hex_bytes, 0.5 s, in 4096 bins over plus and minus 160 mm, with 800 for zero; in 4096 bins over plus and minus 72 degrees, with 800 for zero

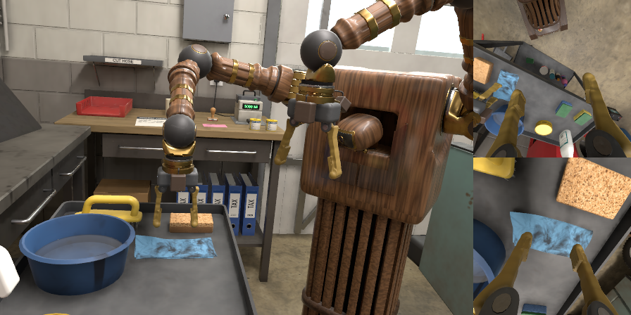R -112 371 809, 0 100 0, 98 0 17, 68. L 148 187 694, 0 100 0, 80 0 -60, 100. Camera 1265, 2 25 97, 100 -8 0

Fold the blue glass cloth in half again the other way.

8428049E47FE801804516800800800800800800000
